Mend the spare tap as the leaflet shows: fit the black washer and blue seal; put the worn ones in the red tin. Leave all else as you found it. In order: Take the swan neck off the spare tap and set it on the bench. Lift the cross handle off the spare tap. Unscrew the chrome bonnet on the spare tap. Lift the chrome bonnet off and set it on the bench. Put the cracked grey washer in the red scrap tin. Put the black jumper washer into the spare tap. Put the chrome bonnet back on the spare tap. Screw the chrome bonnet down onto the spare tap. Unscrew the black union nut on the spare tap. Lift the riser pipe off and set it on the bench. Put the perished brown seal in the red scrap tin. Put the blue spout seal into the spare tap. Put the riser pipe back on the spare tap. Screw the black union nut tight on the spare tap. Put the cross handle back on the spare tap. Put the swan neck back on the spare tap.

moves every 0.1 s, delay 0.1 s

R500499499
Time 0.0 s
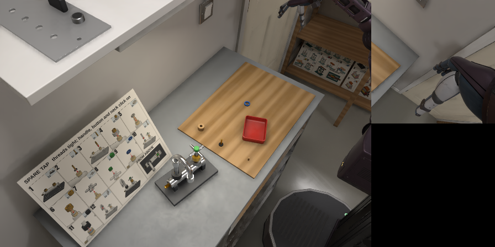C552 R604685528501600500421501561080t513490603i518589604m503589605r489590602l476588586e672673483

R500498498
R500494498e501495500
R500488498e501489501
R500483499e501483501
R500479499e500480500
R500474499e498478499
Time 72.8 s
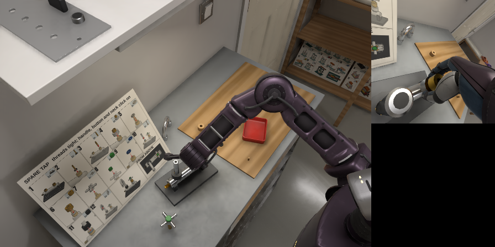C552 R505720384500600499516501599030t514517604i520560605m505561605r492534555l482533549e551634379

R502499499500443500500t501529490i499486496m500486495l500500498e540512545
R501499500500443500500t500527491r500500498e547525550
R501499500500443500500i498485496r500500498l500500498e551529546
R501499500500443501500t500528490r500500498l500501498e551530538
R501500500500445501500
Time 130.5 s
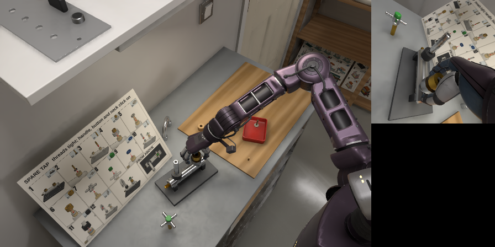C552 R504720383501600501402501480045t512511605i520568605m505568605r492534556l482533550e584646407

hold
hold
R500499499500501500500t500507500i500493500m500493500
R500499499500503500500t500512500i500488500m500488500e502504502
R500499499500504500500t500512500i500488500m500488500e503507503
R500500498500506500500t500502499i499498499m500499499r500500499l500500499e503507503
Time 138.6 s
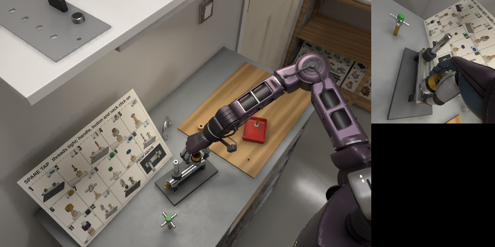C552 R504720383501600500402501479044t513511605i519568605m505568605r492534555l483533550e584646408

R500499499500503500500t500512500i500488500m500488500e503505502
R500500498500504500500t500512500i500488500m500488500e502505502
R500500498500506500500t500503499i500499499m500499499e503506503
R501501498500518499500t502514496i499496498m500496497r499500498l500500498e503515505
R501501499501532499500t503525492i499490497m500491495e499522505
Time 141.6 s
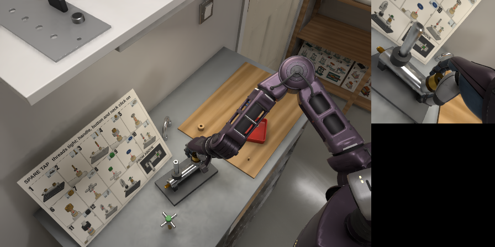C552 R505720384502600500423501564045t512510605i520567605m505568605r492534554l482533549e572642401

R500500498499454500500e529514515
R500500499499459501500
R499500499499465501500
R499499499500472500500
R498498499500484501500
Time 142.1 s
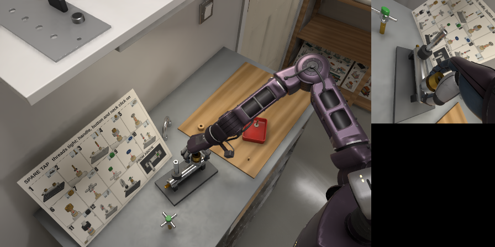C552 R505720383501600500400501492044t512510605i520567605m505568605r492534555l482533550e584646408

hold
hold
R501500499500502500500t500502500i500498500m500498500
R500500499500503500500t500512500i500488500m500488500e503503502
R500499499500504500500e502505502
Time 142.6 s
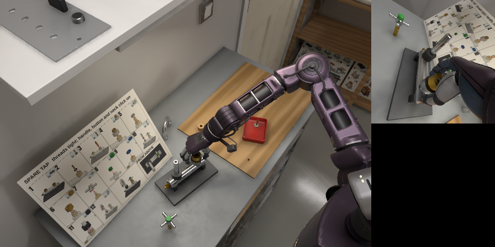C552 R504720383500600500402501479044t512511605i520567605m505568605r492534555l482533550e584646407

R500500499500507499500t500508500i500493500m500492500e503507503
R501501498501519499500t501506498i499498499m500499498r500500499e503515505
R502500498501532499500t502518495i499493498m500494497r500500498l501500498e501522506
R501500499500541500500t505528490i498487496m499488495r500500497
R500499499500549501500t505526491i498485496
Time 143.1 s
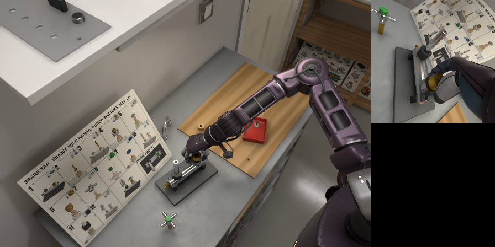C552 R504720384502600501400502506030t511519604i520562605m505562605r492534555l482533549e585652409

R499499498501554500500t504527491i498482496m499484495r499500498l500500498e464491485
R499499498501556500500i498482495m500485495r499500498e452472472
R499500499501556500500r500500498l500500498e448461460
R500500499501557499500t504528490r500500498l500500498e450462452
R500499499501557499500e454469448
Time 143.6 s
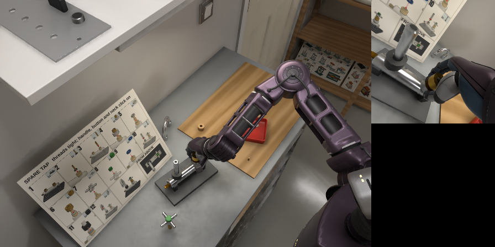C552 R505720384501600499449501586028t511519604i520560605m505560605r492534551l482533546e566645399

R500499499501557499500t506529490i498484496r500500498l500501498e461481451
R500499499501550500500e470492461
R500499499500530500500
R500499499500510500500m499487495r500501499l500501499
hold
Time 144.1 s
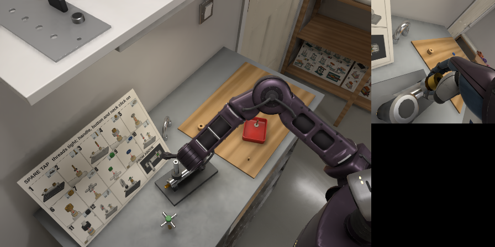C552 R506720383501600499533500594028t511519604i521560605m506560605r492534549l482534544e549637378

Rt505524492i497487496m499489496
Rt505521494i498488497m500491497r500501499
hold
R500499500
Ri498488497r499501499
hold
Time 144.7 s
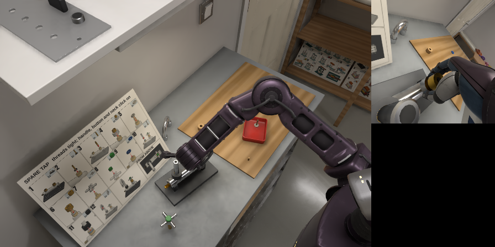C552 R506720383501600499534501594029t512518604i520560605m505560605r492536547l482535543e548637378

Rt504525492i498486496m500489496
Rt504528491i498485496m500488496
Rt504527491
R500499500500499500500t502513498i499493499m500495499
R500499500500497500500t500499500i500501500m500501500
R500499500500484500500t500497500i500503500m500503500
R500500500500466500500t500496500i500505500m500505500
R501500499500456500500t500493500i500507500m500508500r500500501l500500501e522492520
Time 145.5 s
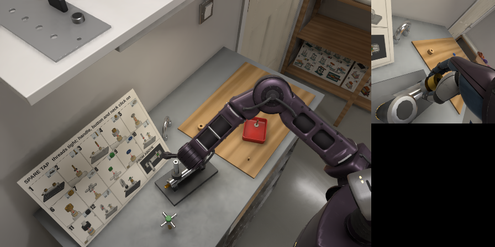C552 R506720384501600499524501597033t512515605i520562605m505561605r491536547l482535543e550636379

R501499498500452500500i500505500m500505500r500498505l500500503e529503532
R501499499499452500500t500497500i500502500r500499504l500499503e534508536
R501500499499452500500t500501500r500499506l501498505e540519541
R500500499500453501500l501498503e543531543
R500501500500453501500r500499504l501499502e543528536
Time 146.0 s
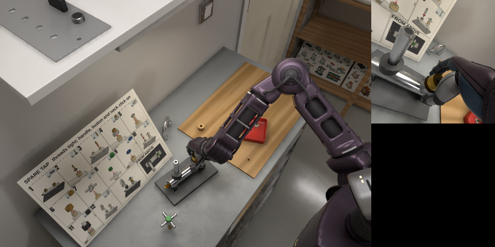C552 R505720384502600499443502582045t512510605i520568606m505568605r491534552l481534547e565638395

R501500500500452500500r500500502l500500501e540521526
R501500499499452500500l500500501e535516519
R500500499499457500500l500500501e525510512
R499500499499463500500
R499500499499467500500
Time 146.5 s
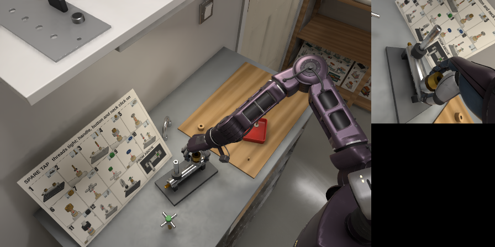C552 R505720384502600501401502511044t512511605i520568606m505568605r491534555l482533549e583648408

R499499499500478501500
R499499499500491501500
hold
hold
hold
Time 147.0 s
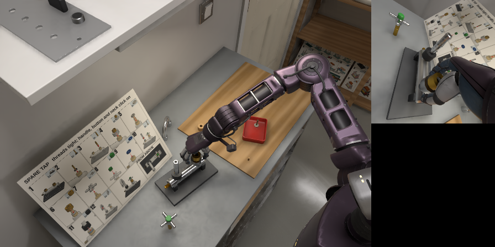C552 R504720384501600501402501478044t512511605i520568606m505568605r491534555l482533550e584647408

hold
hold
R501500498
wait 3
R500499499500502500500t500509500i500490500m500490500
R499499499500503501500t500512500i500488500m500488500e501503501
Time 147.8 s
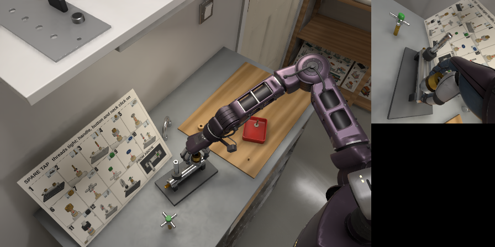C552 R504720384501600500402501478044t512511605i520568606m505568605r491534555l482533550e584647408

R500499498500504500500t500512500i500489500m500489500e502505502
R501500498500506500500t501506499i499497499m500499499e503507503
R502500498500518499500t502517494i499493497m500494496r500500497l501500498e504515505
R502500498500532499500t504528490i498487496m499489495e500522505
R500499498501542500500t505526491i498486496m499487495
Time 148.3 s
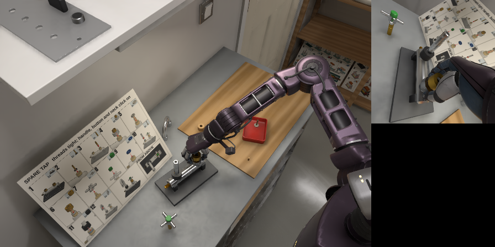C552 R504720384502600500400502493030t511519605i520562606m506561605r491534555l482533549e585651409

R499499498501549501500t505527490i498482495m499483494r500500498l501500498
R499499498501554501500r500500498e465492486
R499499498501556500500m500485495r500500498l500500498e454474474
R499500498501557499500r500500498l500500498e448463462
R500499498501557499500e449461453
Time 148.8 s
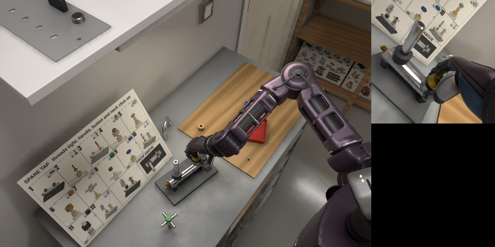C552 R505721384501600499432502573028t512519604i521560605m505560605r491534551l483533546e572650404

R501499499501557500500r500501498l500501498e454466448
R501499499501557500500e460477449
R500499499501551499500e468489457
R500499499501530499500t505529490i497484496r500501498l500501499
hold
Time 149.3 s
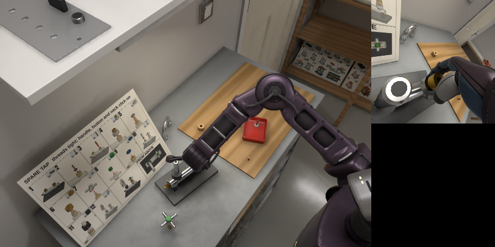C552 R506721383500600499526501596028t512519604i521560605m505559605r492535549l482534544e550636380

R501499499500501500500
R500499499
hold
Rt503520494i499489497m500491497
R500499500500498500500t501505499i500497499m500498499
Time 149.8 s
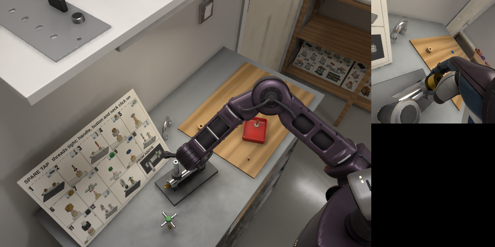C552 R506720383501600499534501594028t512518604i520560605m505559605r492535547l482535543e548637378

R500499500500491500500t500498500i500502500m500501500
R500500500500475500500t500497500i500504500m500504500e510489504
R500500500500460500500t500494500i500507500m500507500r500500501l500500501e518489513
R501499499500453500500t500493500m500509500r500500503l500500502e527498528
R501499499500452501500i500503500m500505500r500499503l500499503e532505536
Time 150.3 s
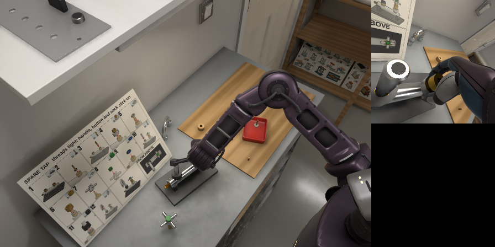C552 R505720384501600499492501600040t512513604i520566605m505565605r492535548l482535543e552634381

R501500499499453501500t500499500m500501500r500499505l501498505e536513539
R500501498499453500500r500499504l500499503e541525543
R500500499500452500500r500499504l500500502e544531541
R500500500500452501500t500501500r500500502l500500501e544526533
R500500500500452501500r500500502l500500501e538520523
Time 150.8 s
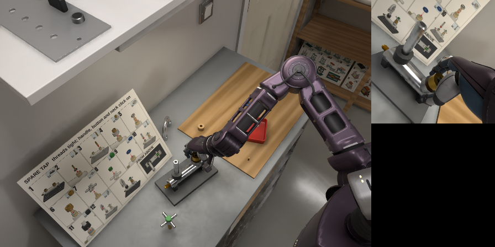C552 R505720384502600500418501558045t513510604i520568605m505568605r492534554l482533548e572642401

R500500499500454500500r500500501l500500501e529514515
R500500499499461500500
R500499499499466500500l501500501
R500499499499472500500
R499499499500484501500
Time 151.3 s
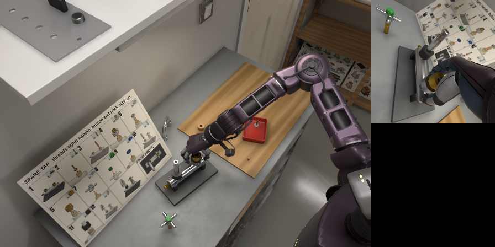C552 R505721384502600501401502487044t513510604i520568605m505568605r492534556l482533549e584647408

hold
R500499499500499500500
hold
R500500499
hold
